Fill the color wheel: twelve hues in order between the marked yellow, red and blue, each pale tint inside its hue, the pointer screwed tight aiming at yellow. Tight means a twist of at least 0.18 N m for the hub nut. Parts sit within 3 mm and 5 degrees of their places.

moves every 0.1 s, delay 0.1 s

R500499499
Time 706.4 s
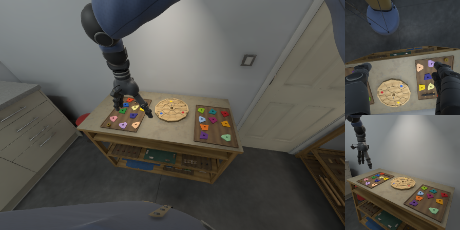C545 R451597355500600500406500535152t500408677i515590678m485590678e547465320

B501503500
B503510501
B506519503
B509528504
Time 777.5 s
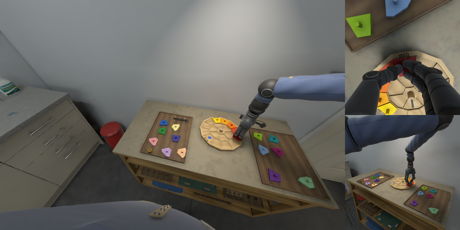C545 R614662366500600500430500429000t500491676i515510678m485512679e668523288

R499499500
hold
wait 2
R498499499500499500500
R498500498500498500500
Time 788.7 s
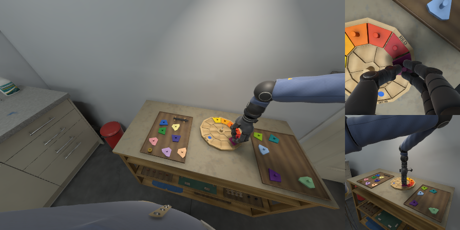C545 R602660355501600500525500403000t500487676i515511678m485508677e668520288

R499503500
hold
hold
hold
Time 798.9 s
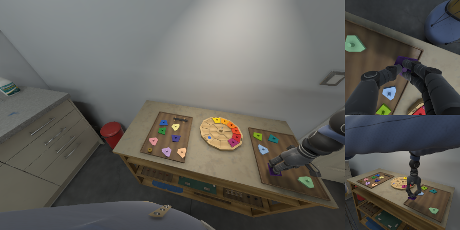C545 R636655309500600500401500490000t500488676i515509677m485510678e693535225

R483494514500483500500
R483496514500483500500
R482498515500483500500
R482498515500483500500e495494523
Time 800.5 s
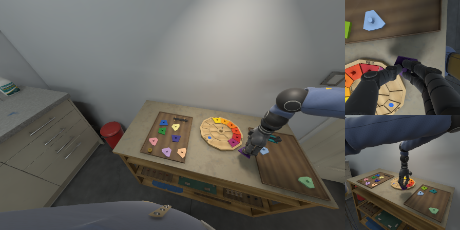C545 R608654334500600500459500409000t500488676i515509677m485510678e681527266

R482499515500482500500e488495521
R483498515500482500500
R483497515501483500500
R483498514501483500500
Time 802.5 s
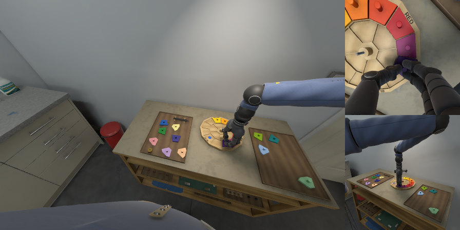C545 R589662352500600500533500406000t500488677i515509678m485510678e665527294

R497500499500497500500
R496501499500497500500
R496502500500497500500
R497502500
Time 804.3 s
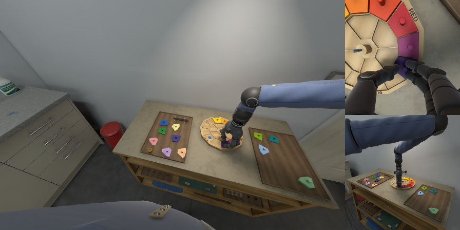C545 R588665352501600500538500407014t500481676i515518678m485517678e664529296

R499500499t500496501m500504501
Ri500499500
R499498499
R498495499t500499500m500503500e500496499
R498489500t500501500m500501500
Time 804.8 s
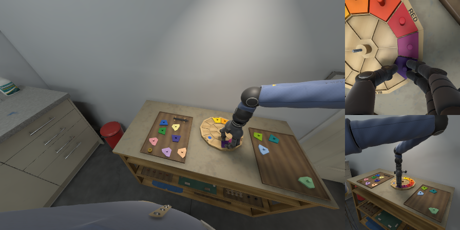C545 R588664352501600500538500407020t500477677i515519678m485521679e664529296

R497484500500501500500t500502500m500498500
R490483500500505500500t500502500
R483484502500510500500m500498500
R478489504499513500500
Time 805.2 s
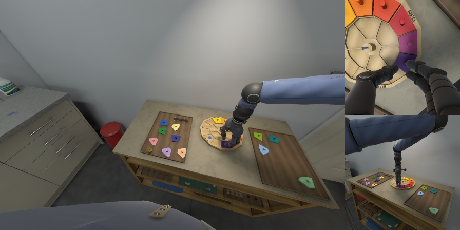C545 R585659352500600500533500406018t500479677i515519678m485520679e663525296

R474492504499515500500
R472496504500517500500e486501517
R471497504500517500500
R471497504500517500500
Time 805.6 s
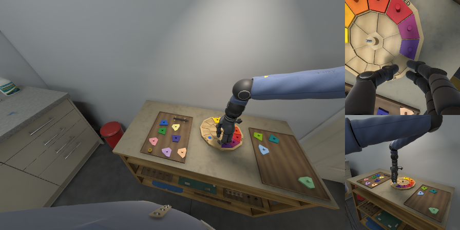C545 R574656354500600500509500400018t500479677i515519678m485520678e658524302

R472498504500518500500
R471499504500518500500
R471499504500517500500
R470499504500517500500e482504518
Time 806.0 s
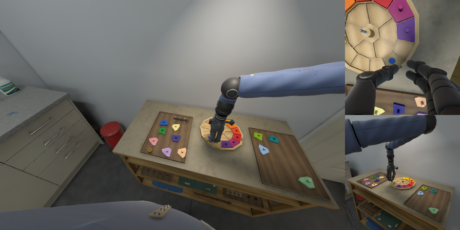C545 R562656356500600499483499402018t500479677i515519678m485520678e650526311

R470499505500517500500e482504517
R471499504500517500500e483506516
R471499504500518500500e484507515
R471498504500518500500e483506515
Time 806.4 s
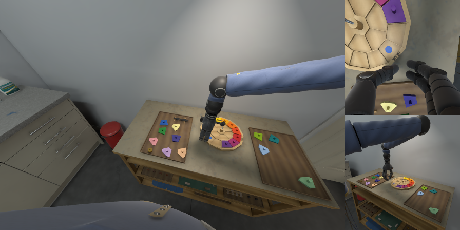C545 R548655359500600499454499411018t500479677i515519678m485520678e639528320

R471499503500517500500
R470498503500517500500
R470498504501517500500
R470499504501517500500e480505514
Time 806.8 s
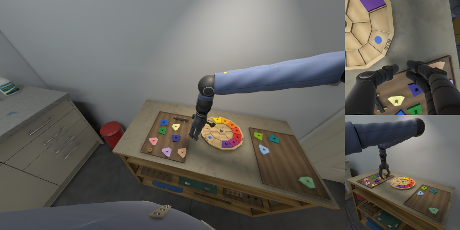C545 R537655360500600499435499424018t500479677i515519678m485520678e632530326

R470499504500518500500e476496514
R471499504500518500500e473489514
R471499504500517500500e476494513
R472500504500517500500e480503512
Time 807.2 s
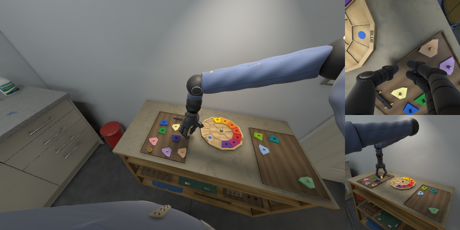C545 R524656363500600499415500447018t500479677i515519678m485520678e618528334

R473501503500517501500e482509510
R473501504500517500500
R473502504500516500500
R474504504501515500500
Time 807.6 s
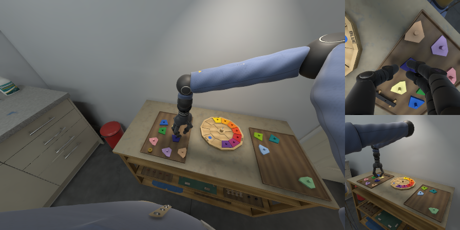C545 R513656364500600499405499468018t500479677i515519678m485520678e611530338

R479508503501513500500
R486511501500507500500
R494512500500503500500
R498509499
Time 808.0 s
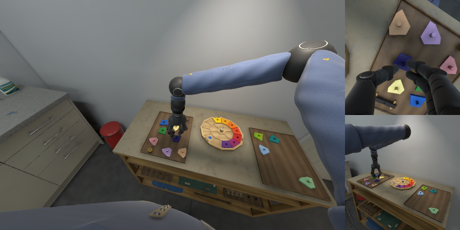C545 R506660365500600499402500483018t500479677i515519678m485520678e604535341

R499505499
hold
R498500500
R498499500
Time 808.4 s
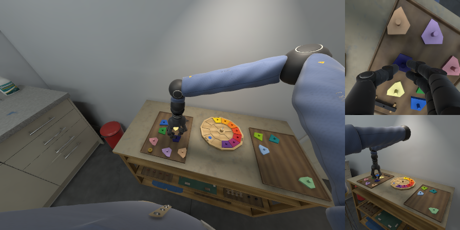C545 R506662366500600500401499483018t500479677i515519678m485520678e604537342

hold
hold
R499502499
R500506499501500500500
R500508499
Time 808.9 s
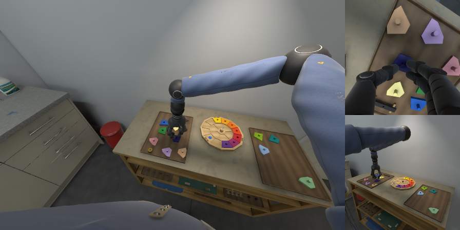C545 R506663366500600500401499483018t500479677i515519678m485520678e604538342

R499508500
R498506500
R498504499e498501501
R499502499
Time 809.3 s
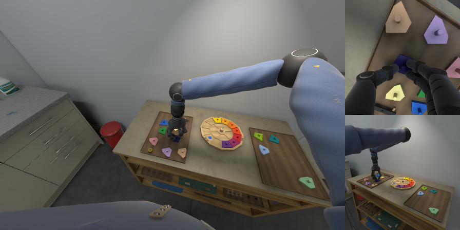C545 R506667365499600500401499483018t500479677i515519678m485520678e603540342

hold
hold
hold
hold
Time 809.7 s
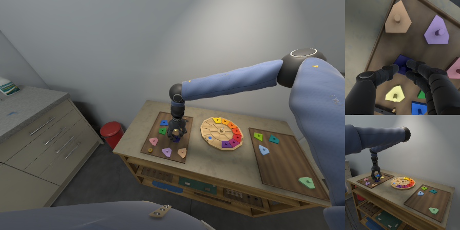C545 R506668365499600500401499483018t500479677i515519678m485520678e603540342

Rt500505500i500495500m500495500
Rt500506500m500494500
Rt500506500i500494500m500494500
Rt500506500i500494500m500494500
Rt500506500i500494500m500494500
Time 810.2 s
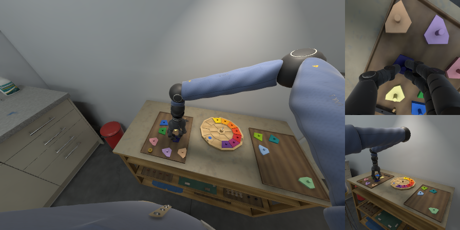C545 R506668365499600500401499483006t500485677i515514678m485514679e603540342

Rt500506500i500494500m500494500
Rt500502499i500498499m500498499
Rt500504497i500497498m500497498
hold
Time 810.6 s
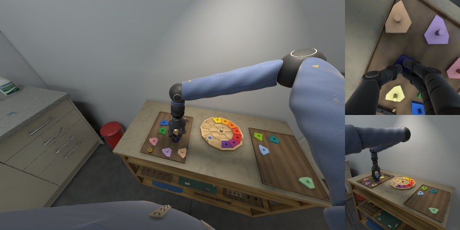C545 R506668365499600500401499483000t500488678i515510679m485510679e603540342

Rt500507498i500495498m500494498
hold
hold
hold
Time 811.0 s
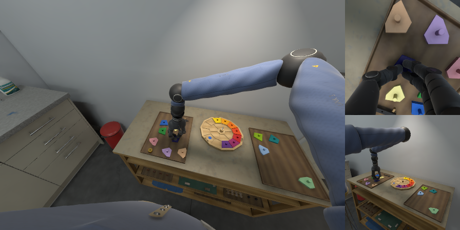C545 R506668365499600500401499483000t500490676i515509678m485509678e603540342

hold
R499497500
R499493500
R499489500
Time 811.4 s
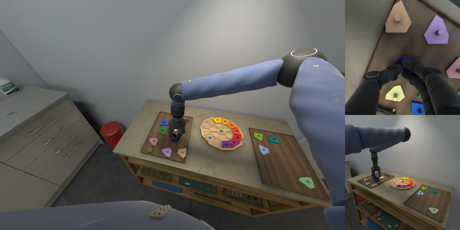C545 R506667366499600500401499483000t500490677i515509678m485509678e603540342

R499485500500499500500
R501481499500497500500
R504479498500494500500
R507482498500490500500
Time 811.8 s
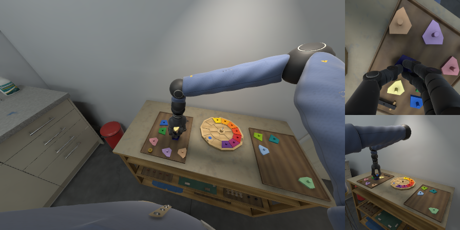C545 R507661365499600501402499480000t500490677i515509678m485509678e605536341

R510488498500486500500
R512491497499484500500
R513493497499483499500
R514494497500483499500e510489493
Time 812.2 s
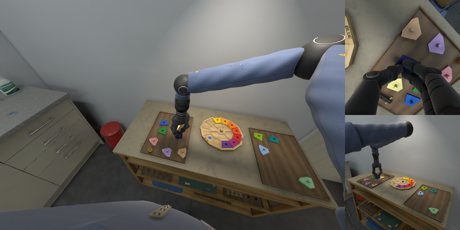C545 R513655364499600500410499456000t500490677i515509678m485508678e610530338

R514495497500483500500e512489492
R514496497500482500500
R514498497500482500500
R514500497500482500500
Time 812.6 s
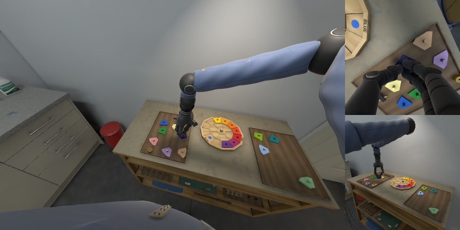C545 R519654364499600500423499436000t500491677i515509678m485508678e614526336

R514499498500482500500
R514498498500482499500
R514498497500482499500
R514499497500482500500e511493493
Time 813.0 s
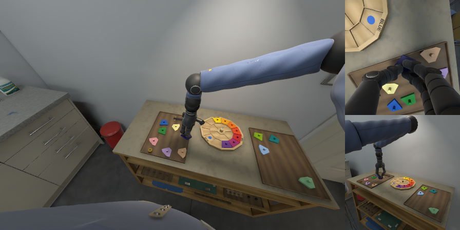C545 R525654363500600500443500418000t500490677i515509678m485508678e618523333

R514500497500482500500
R514499498500482500500
R514500497500482500500
R514499497500482500500
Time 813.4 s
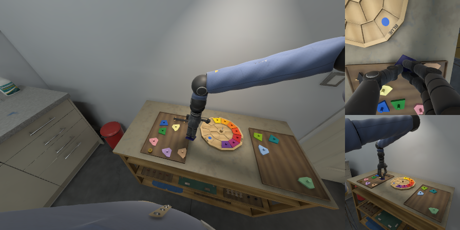C545 R533655362499600500471500404000t500491677i515509678m485508678e624521329

R514499497500482500500
R514498497500482499500
R514498497500482499500e508493492
R514499498500482500500e509493491
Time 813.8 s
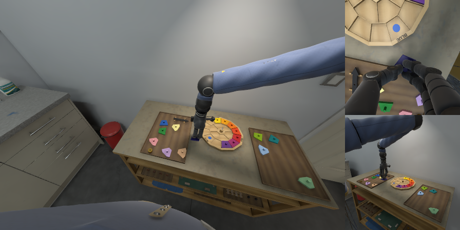C545 R539655361500600500495500400000t500491677i515509678m485508678e628519326

R514499497500482500500
R514498497500482500500
R514499496500482500500
R514499497500482500500
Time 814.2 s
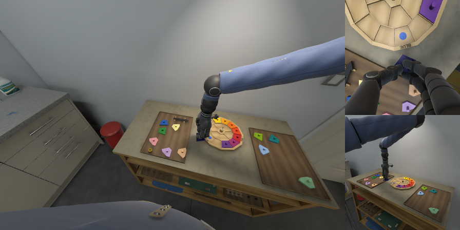C545 R545654360499600500523500403000t500491677i515509678m485508678e632515323

R514499498500482500500
R514498498500482499500
R514498498500482499500e508493491
R514498497500482500500e509493490
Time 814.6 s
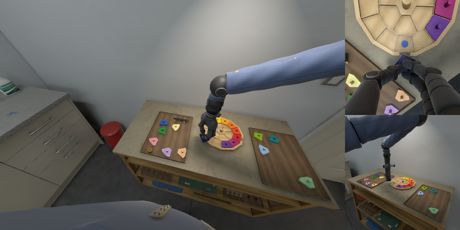C545 R552654359500600500549500413000t500491677i515509678m485508678e636513319

R515499497500482500500e511495490
R514498497501482500500
R514499497500482500500
R514499497500482500500
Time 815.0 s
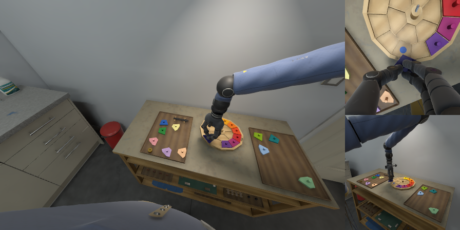C545 R560654358500600500573500432000t500491677i515509678m485508678e640510314

R513499497500482499500
R513500497500482499500
R513500497500482500500e508496492
R514501497500483500500
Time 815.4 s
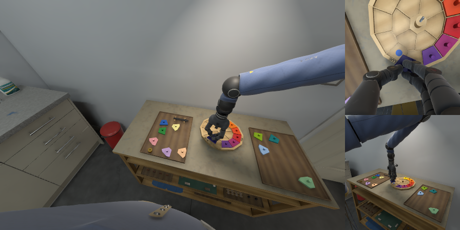C545 R566654357500600500589500455000t500491677i515509678m485508678e644508310

R514502497500483500500
R512505497500485500500
R510507498501487500500e512513494
R505511498500492500500e514525497
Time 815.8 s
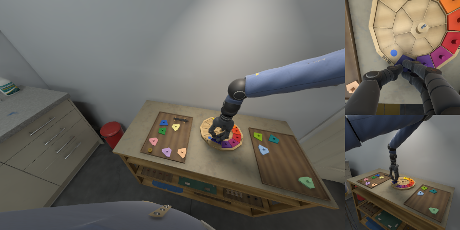C545 R572657356500600500597500474000t500491677i515509678m485508678e646508308

R502512499500497499500e509524501
R500509500e504514502
R498505500e502506501
R498502499500500500500e502503500
